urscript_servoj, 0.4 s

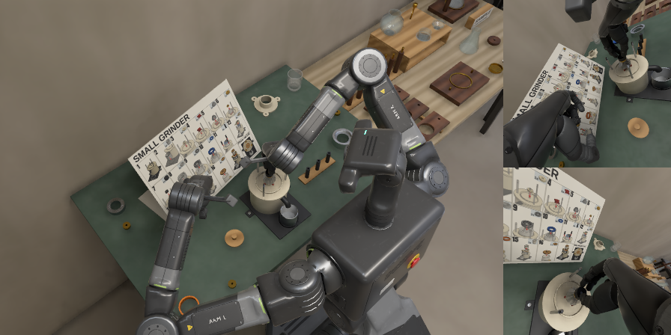R joints 130 7 -107 115 -90 91 -46, 390 0 981, -1 1 -100, 86 -52 -1, 10, tips 13 36 124, 24 60 126, 6 61 126, -10 40 66, -21 39 60. L joints 76 68 -48 124 91 -78 10, 408 223 1002, 0 0 -100, -70 71 0, 30, tips 16 -16 107, 16 -78 108, 6 -44 74, -10 -40 66, -21 -39 60. Torso joints 230. Base. Camera -160 529 2078, 44 -37 -82, -65 -76 -1
servoj([2.2758, 0.1227, -1.8613, 2.0106, -1.5623, 1.5865, -0.8057]) # right
rq_move(229) # right
set_thumb([0.013, 0.036, 0.124]) # right
set_index([0.024, 0.060, 0.126]) # right
set_middle([0.006, 0.061, 0.126]) # right
set_ring([-0.010, 0.040, 0.066]) # right
set_little([-0.021, 0.039, 0.060]) # right
servoj([1.3288, 1.1835, -0.8300, 2.1693, 1.5959, -1.3544, 0.1661]) # left
rq_move(176) # left
set_thumb([0.016, -0.016, 0.107]) # left
set_index([0.016, -0.078, 0.108]) # left
set_middle([0.006, -0.044, 0.074]) # left
set_ring([-0.010, -0.040, 0.066]) # left
set_little([-0.021, -0.039, 0.060]) # left
set_torso([0.230])
set_base([0.000, 0.000, 0.0000])

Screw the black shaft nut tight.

servoj([2.1265, -0.0336, -1.8312, 1.6171, -1.1901, 1.9376, -0.1283]) # right
rq_move(214) # right
set_thumb([0.021, 0.030, 0.125]) # right
set_middle([0.006, 0.061, 0.125]) # right
set_little([-0.020, 0.039, 0.059]) # right
servoj([1.3325, 1.1792, -0.8298, 2.1685, 1.5952, -1.3580, 0.1694]) # left
rq_move(174) # left
set_base([0.000, 0.000, 0.0002])
